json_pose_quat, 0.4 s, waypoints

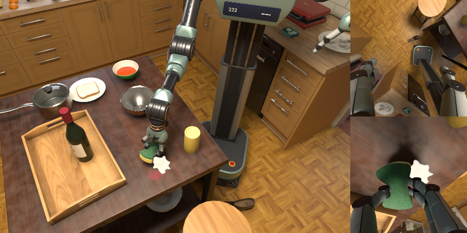R 653 -252 64, 17 -3 -98, 17 99 0, 18, tips 0 -37 145, 12 -2 146, -12 -2 146. L 315 327 457, 0 0 -100, 0 -100 0, 126, tips 0 75 145, 12 -74 147, -12 -74 147. Camera 1201 0 974, -63 -19 -75, -29 96 0
{"right": {"position": [0.653, -0.252, 0.064], "rotation": [0.087, 0.086, 0.992, -0.010], "gripper": 0.018, "thumb": [0.000, -0.037, 0.145], "index": [0.012, -0.002, 0.146], "middle": [-0.012, -0.002, 0.146]}, "left": {"position": [0.315, 0.327, 0.457], "rotation": [0.000, 1.000, 0.000, -0.001], "gripper": 0.126, "thumb": [0.000, 0.075, 0.145], "index": [0.012, -0.074, 0.147], "middle": [-0.012, -0.074, 0.147]}}

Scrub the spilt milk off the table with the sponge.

{"right": {"position": [0.653, -0.253, 0.064], "rotation": [0.088, 0.086, 0.992, -0.010], "gripper": 0.004, "thumb": [0.000, -0.015, 0.140], "index": [0.012, -0.016, 0.137], "middle": [-0.012, -0.017, 0.137]}, "left": {"position": [0.314, 0.327, 0.457]}}
